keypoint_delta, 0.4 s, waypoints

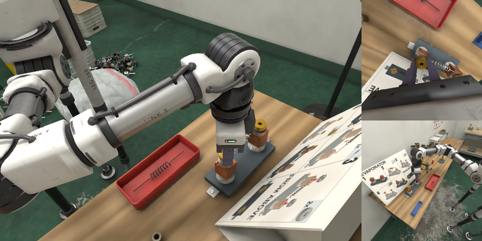R 56 422 321, 0 100 0, 9 0 100, 27. Camera 527, -7 70 71, 99 10 0

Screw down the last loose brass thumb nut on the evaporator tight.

R500500499472500527527500475
